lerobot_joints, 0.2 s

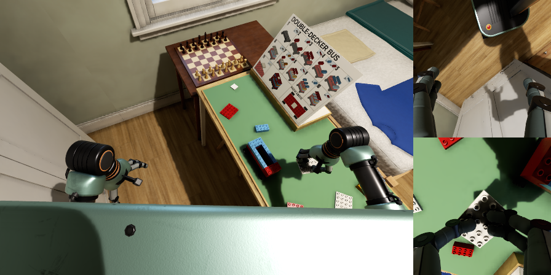R joints -11 36 104 35 -91 -47, 366 -397 107, 0 0 -100, 57 82 0, 14, tips 0 -17 130, 12 15 131, -12 15 131. L joints -25 12 141 11 -115 -11, 258 257 196, 0 0 -100, -93 36 0, 126, tips 0 75 145, 12 -74 147, -12 -74 147. Torso joints 835. Base. Camera 115 0 817, 46 1 -89, 2 -100 0
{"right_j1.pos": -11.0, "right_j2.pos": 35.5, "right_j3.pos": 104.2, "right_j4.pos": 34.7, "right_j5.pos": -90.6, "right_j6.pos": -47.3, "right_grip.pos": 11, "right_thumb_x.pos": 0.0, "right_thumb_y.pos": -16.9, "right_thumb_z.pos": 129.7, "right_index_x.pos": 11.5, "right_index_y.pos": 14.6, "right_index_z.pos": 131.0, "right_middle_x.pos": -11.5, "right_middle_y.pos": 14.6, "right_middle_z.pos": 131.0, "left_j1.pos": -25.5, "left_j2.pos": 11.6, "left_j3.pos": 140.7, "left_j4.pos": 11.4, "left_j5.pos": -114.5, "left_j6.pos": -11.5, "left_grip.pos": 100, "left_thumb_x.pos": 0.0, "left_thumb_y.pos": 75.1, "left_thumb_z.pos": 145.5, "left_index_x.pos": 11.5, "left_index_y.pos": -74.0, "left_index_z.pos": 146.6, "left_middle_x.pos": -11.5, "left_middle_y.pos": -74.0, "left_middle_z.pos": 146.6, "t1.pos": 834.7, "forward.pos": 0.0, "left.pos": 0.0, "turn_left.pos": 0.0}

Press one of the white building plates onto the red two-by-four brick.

{"right_j1.pos": -10.1, "right_j2.pos": 33.1, "right_j3.pos": 107.2, "right_j4.pos": 32.6, "right_j5.pos": -94.3, "right_j6.pos": -60.2, "right_grip.pos": 0, "right_thumb_x.pos": 0.0, "right_thumb_y.pos": -12.0, "right_thumb_z.pos": 126.6, "right_index_x.pos": 11.5, "right_index_y.pos": 11.8, "right_index_z.pos": 129.9, "right_middle_x.pos": -11.5, "right_middle_y.pos": 11.8, "right_middle_z.pos": 129.8, "left_j1.pos": -25.5, "left_j2.pos": 11.6, "left_j3.pos": 140.7, "left_j4.pos": 11.4, "left_j5.pos": -114.5, "left_j6.pos": -11.5, "left_grip.pos": 100, "left_thumb_x.pos": 0.0, "left_thumb_y.pos": 75.1, "left_thumb_z.pos": 145.5, "left_index_x.pos": 11.5, "left_index_y.pos": -74.1, "left_index_z.pos": 146.5, "left_middle_x.pos": -11.5, "left_middle_y.pos": -74.1, "left_middle_z.pos": 146.5, "t1.pos": 834.7, "forward.pos": 0.0, "left.pos": 0.0, "turn_left.pos": 0.0}
